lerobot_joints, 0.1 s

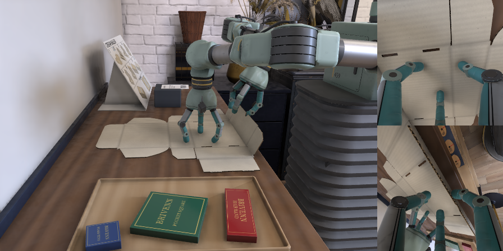R joints 97 19 -93 129 -147 113 133, 433 -33 74, 43 2 -90, -45 87 -20, 47, tips 0 -30 147, 30 16 147, -26 15 147. L joints 97 14 -105 76 -108 95 55, 564 53 17, 0 -1 -100, 92 40 -1, 80, tips 0 49 146, 39 -23 146, -44 -25 147. Torso joints 303. Base. Camera 681 942 370, -8 -94 -34, -100 9 1
{"right_j1.pos": 97.2, "right_j2.pos": 19.1, "right_j3.pos": -93.4, "right_j4.pos": 129.1, "right_j5.pos": -147.4, "right_j6.pos": 113.5, "right_j7.pos": 132.9, "right_grip.pos": 33, "right_thumb_x.pos": 0.0, "right_thumb_y.pos": -29.8, "right_thumb_z.pos": 147.0, "right_index_x.pos": 29.9, "right_index_y.pos": 16.4, "right_index_z.pos": 147.0, "right_middle_x.pos": -26.3, "right_middle_y.pos": 15.3, "right_middle_z.pos": 146.8, "left_j1.pos": 96.7, "left_j2.pos": 13.9, "left_j3.pos": -104.6, "left_j4.pos": 75.7, "left_j5.pos": -108.5, "left_j6.pos": 94.5, "left_j7.pos": 55.2, "left_grip.pos": 56, "left_thumb_x.pos": 0.0, "left_thumb_y.pos": 48.6, "left_thumb_z.pos": 146.5, "left_index_x.pos": 38.8, "left_index_y.pos": -22.7, "left_index_z.pos": 146.3, "left_middle_x.pos": -43.8, "left_middle_y.pos": -24.7, "left_middle_z.pos": 146.5, "t1.pos": 303.0, "forward.pos": 0.0, "left.pos": 0.0, "turn_left.pos": 0.0}

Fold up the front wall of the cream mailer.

{"right_j1.pos": 94.9, "right_j2.pos": 23.4, "right_j3.pos": -90.7, "right_j4.pos": 125.4, "right_j5.pos": -146.9, "right_j6.pos": 107.2, "right_j7.pos": 128.5, "right_grip.pos": 20, "right_thumb_x.pos": 0.0, "right_thumb_y.pos": -30.4, "right_thumb_z.pos": 146.2, "right_index_x.pos": 16.2, "right_index_y.pos": 10.2, "right_index_z.pos": 143.4, "right_middle_x.pos": -26.4, "right_middle_y.pos": 14.7, "right_middle_z.pos": 147.0, "left_j1.pos": 95.8, "left_j2.pos": 14.3, "left_j3.pos": -104.8, "left_j4.pos": 76.6, "left_j5.pos": -109.3, "left_j6.pos": 93.4, "left_j7.pos": 56.4, "left_grip.pos": 65, "left_thumb_x.pos": 0.0, "left_thumb_y.pos": 48.3, "left_thumb_z.pos": 146.5, "left_index_x.pos": 52.3, "left_index_y.pos": -30.2, "left_index_z.pos": 147.3, "left_middle_x.pos": -48.4, "left_middle_y.pos": -27.1, "left_middle_z.pos": 147.3, "t1.pos": 302.6, "forward.pos": 0.0, "left.pos": 0.0, "turn_left.pos": 0.0}
